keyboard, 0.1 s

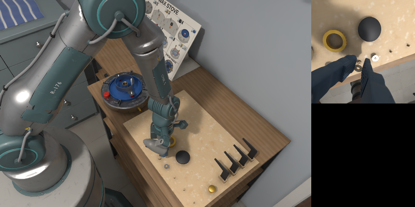R 25 831 425, 1 99 -15, 2 -15 -99, 16. Camera 893, 0 78 62, 100 1 0

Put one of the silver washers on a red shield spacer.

> a2 r3 w4 e3 x2
